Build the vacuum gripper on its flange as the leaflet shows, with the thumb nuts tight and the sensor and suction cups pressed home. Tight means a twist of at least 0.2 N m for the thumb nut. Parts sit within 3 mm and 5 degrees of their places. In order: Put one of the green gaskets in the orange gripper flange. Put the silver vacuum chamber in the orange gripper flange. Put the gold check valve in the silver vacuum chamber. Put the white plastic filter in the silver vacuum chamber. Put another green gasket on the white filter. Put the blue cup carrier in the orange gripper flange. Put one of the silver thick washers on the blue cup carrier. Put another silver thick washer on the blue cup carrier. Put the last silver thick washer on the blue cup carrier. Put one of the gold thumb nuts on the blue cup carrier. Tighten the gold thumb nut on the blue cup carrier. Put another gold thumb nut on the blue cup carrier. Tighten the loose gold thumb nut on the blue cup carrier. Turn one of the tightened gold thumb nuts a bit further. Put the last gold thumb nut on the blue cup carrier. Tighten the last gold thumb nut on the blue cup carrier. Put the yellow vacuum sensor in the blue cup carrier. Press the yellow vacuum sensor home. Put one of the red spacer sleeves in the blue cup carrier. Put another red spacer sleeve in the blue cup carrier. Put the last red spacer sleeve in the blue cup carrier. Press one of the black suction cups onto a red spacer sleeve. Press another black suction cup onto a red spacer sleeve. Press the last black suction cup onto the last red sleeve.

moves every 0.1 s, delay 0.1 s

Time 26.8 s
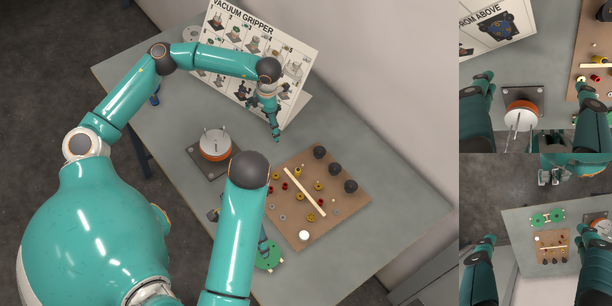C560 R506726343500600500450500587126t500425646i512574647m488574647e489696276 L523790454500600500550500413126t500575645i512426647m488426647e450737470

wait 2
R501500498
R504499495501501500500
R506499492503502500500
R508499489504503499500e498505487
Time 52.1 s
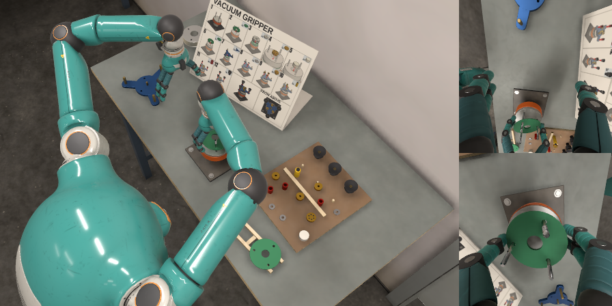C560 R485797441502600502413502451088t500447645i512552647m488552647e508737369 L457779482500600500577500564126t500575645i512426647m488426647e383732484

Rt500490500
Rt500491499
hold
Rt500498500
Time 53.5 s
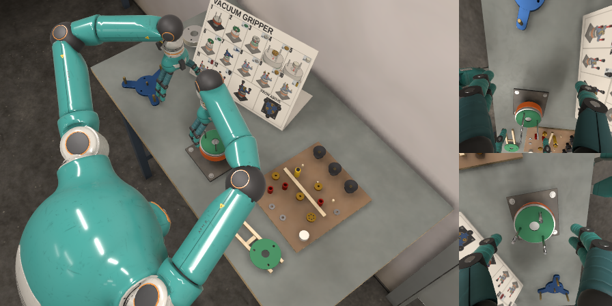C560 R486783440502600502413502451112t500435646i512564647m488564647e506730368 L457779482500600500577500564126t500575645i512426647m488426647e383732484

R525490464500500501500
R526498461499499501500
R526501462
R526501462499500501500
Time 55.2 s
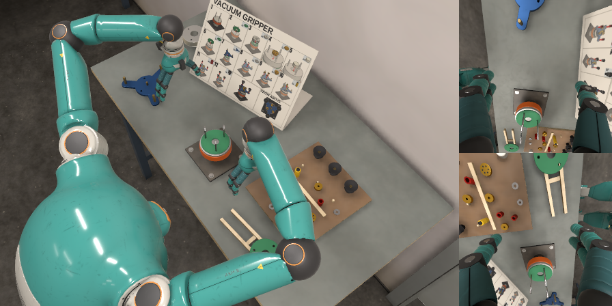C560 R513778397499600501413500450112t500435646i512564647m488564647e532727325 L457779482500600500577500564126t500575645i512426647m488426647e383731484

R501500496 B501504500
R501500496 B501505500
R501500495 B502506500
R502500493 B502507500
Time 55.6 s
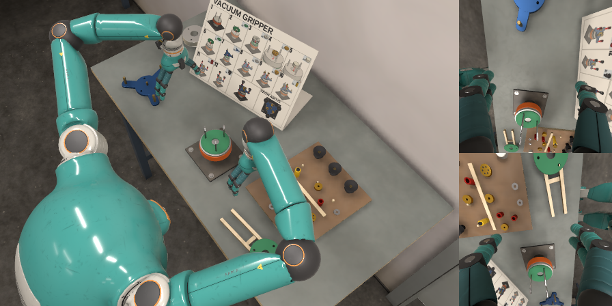C560 R513778397499600501413500450112t500435646i512564647m488564647e532727324 L456779483500600500577500564126t500575645i512426647m488426647e382731485

R503500491 B502508500
R503500491 B502510500
R503500490 B502511500
R503500489 B503512500
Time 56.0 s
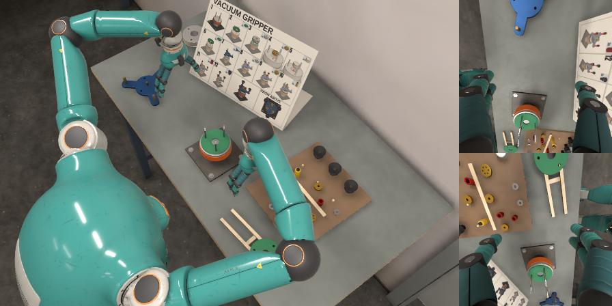C560 R514778397499600501413500450112t500435646i512564647m488564647e532727324 L455779487500600500577500564126t500575645i512426647m488426647e381731488

R504500488 B503513500
R505500487 B503513500
R504500486 B503514500
R504500485 B504515500
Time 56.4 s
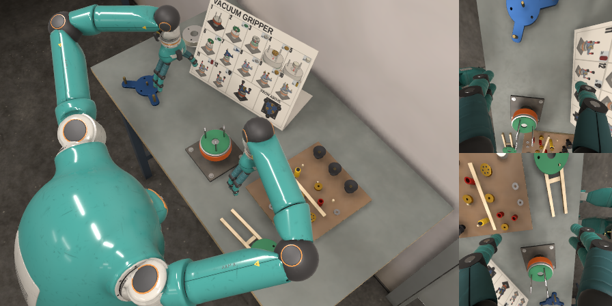C560 R514778397499600501413500450112t500435646i512564647m488564647e531727324 L454779492500600500577500564126t500575645i512426647m488426647e380731494

R505500485 B504516500
R505500485 B504516500
R505500485 B503516500
R505500483 B503516500
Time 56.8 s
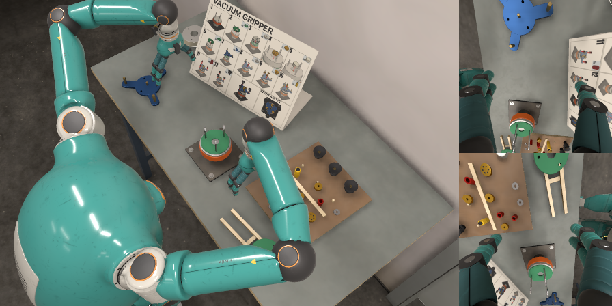C560 R514778397499600501413500450112t500435646i512564647m488564647e530728324 L452779498500600500577500564126t500575645i512426647m488426647e378731500

R505500483 B504517500
R505500485 B504516501
R505500485 B504516501
R505500484 B504516500
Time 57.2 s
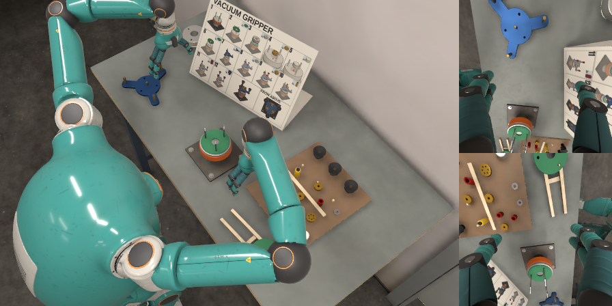C560 R513778397499600501413500450112t500435646i512564647m488564647e527729324 L449779506500600500577500564126t500575645i512426647m488426647e375731507

R505500484 B504516500
R504500485 B503516500
R504500486 B503515500
R504500487 B503514500
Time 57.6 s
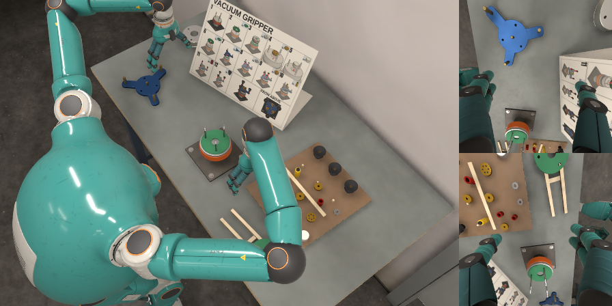C560 R513778397499600501413500450112t500435646i512564647m488564647e524729323 L447779513500600500577500564126t500575645i512426647m488426647e373731514

R504500487 B503513500
R504500488 B503512500
R504500489 B503511500
R503500490 B503510500
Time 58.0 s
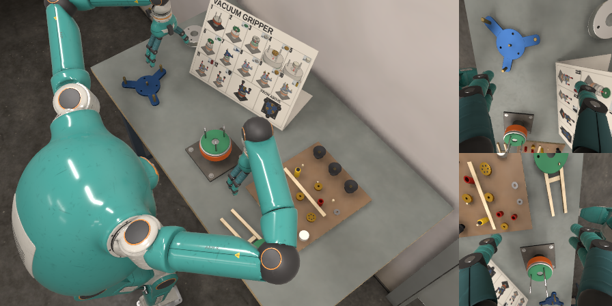C560 R513778398499600501413500450112t500435646i512564647m488564647e522730323 L445779518500600500577500564126t500575645i512426647m488426647e371731520

R503500491 B502509500
R502500492 B502508500
R502500493 B502507500
R502500494 B501506500
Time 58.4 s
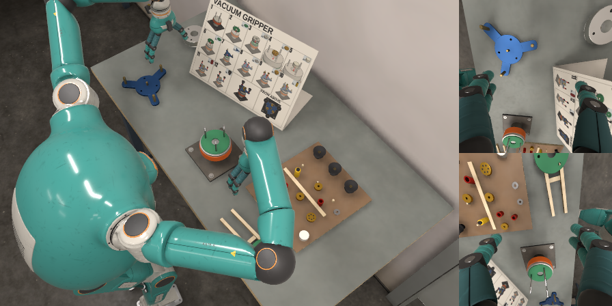C560 R513778398499600501413500450112t500435646i512564647m488564647e519730323 L444779522500600500577500564126t500575645i512426647m488426647e370731524

R502500496 B501504500
B501503500
R501500498
hold
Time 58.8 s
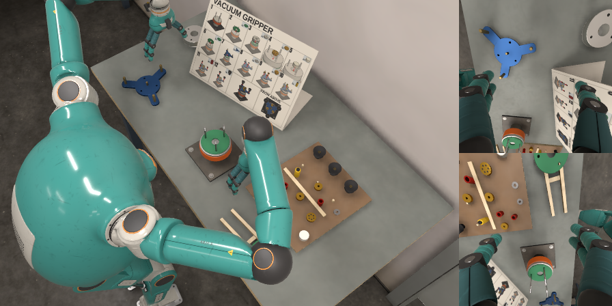C560 R513778398499600501413500450112t500435646i512564647m488564647e518730323 L444779524500600500577500564126t500575645i512426647m488426647e370731526

hold
L500500501t500499500i500501500m500501500
L498502510500498500500t500495500i500505500m500505500
L496504520500497500500
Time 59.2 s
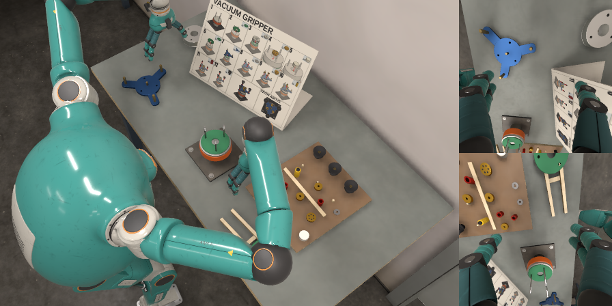C560 R513778398499600501413500450112t500435646i512564647m488564647e518730323 L444779524500600500577500564126t500575646i512426647m488426647e370731526

L494505529500495500500t500495500i500505500m500505500
L494505534500494500500t500496500i500504500m500504500
L493506537500494500500t500493502i500506501m500506501
L494506537500494500500t500499500i500501500m500501500
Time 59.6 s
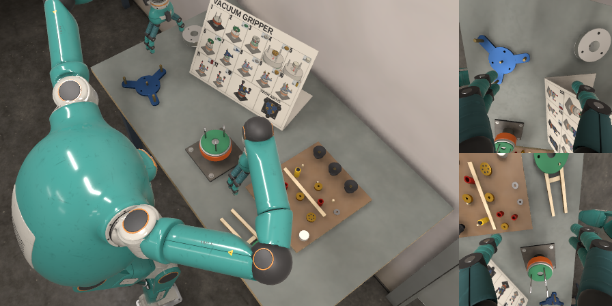C560 R513778398499600501413500450112t500435646i512564647m488564647e518730323 L442781534500600500573500569120t500569646i512432647m488432647e368732526

L497508537501494500500t500495501i500505501m500505501
L501510536501494500500t500487502i500511502m500511502
L508513534501495500500t500499500i500501500m500501500
L515514531500497500500t500505499i500495499m500495499
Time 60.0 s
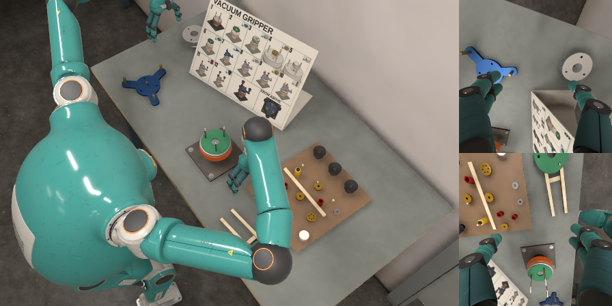C560 R513778398499600501413500450112t500435646i512564647m488564647e518730323 L440784550500600499566500575111t500564647i512437647m488437647e371733527

L520516528500498500500
L522517525501498500500e531503504
L524518524501498500500t500502499
L524517523
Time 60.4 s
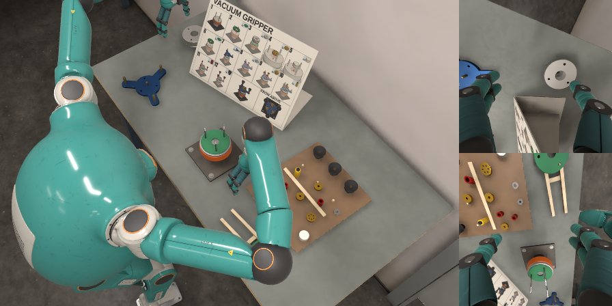C560 R513778398499600500413500450112t500435646i512564647m488564647e518730323 L448791564500600499562501578115t500566646i512434647m488434647e383735529

L523521521501498500500
L521525518
L517527510
L513527502
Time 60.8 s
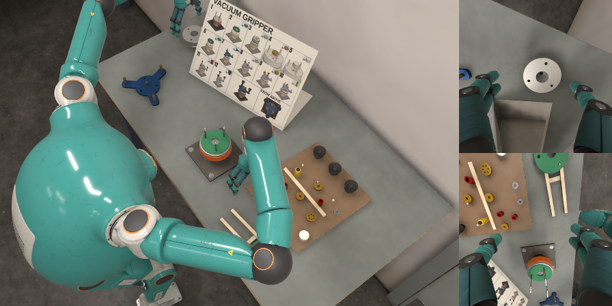C560 R513778398499600501413500450112t500435646i512564647m488564647e518730323 L458800573500600499560501580116t500567646i512434647m488434647e398740529

L508521499
L504516498
L502508499
hold
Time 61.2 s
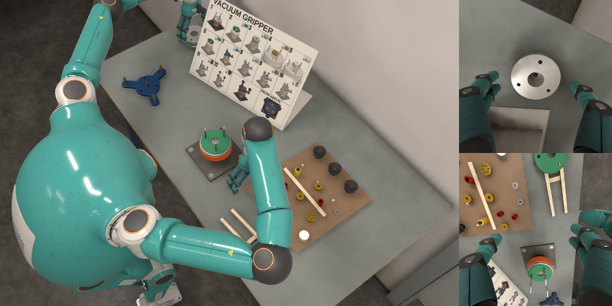C560 R513778398499600501413500450112t500435646i512564647m488564647e518730323 L462810573500600500560500580116t500567646i512434647m488434647e402745530

L500500500
hold
L500501500
L500506500
L500511499
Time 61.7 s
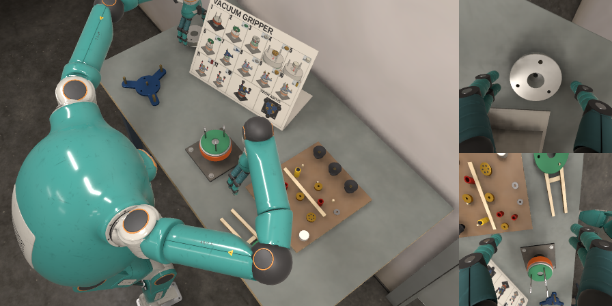C560 R513778398499600501413500450112t500435646i512564647m488564647e518730323 L463811573500600500560500580116t500567646i512434647m488434647e403745530

L500513499
L500512500
L500508500
hold
